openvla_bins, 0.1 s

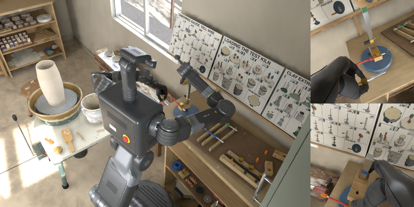R 198 -143 1675, -23 44 87, 85 -34 39, 73, tips 15 3 125, 24 91 125, 6 91 125, -10 43 56, -22 42 51. L 48 -28 1783, 12 89 44, -80 35 -48, 4, tips 15 -34 124, 15 -61 125, 7 -45 63, -10 -43 56, -22 -42 51. Base. Camera 1315, 0 -74 -67

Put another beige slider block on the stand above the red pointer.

128 139 138 128 128 128 154 128 128 128 128 128 128 128 128 128 128 128 128 128 128 128 128 128 128 128 128 128 0 128 128 128 128 128 128 128 128 128 128 128 128 128 128 128 128 128 128
